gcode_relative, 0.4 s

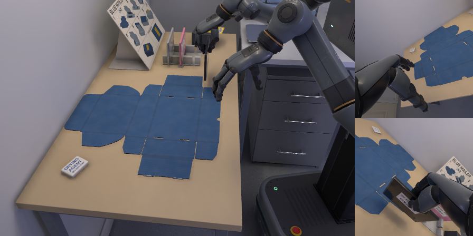R 491 -274 152, 0 -1 -100, 99 -14 0, 4, tips 17 34 123, 24 55 125, 6 53 124, -13 51 121. L 492 124 232, 0 0 -100, -100 0 0, 96, tips 17 13 122, 29 -106 123, 6 -107 125, -18 -107 121. Base. Camera 736 796 699, -9 -77 -63, -99 14 -3

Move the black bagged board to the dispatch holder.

T1 G91 G1 X19.0 Y-85.5 Z-1.4 A-0.2 B-0.1 C0.7 S0.0
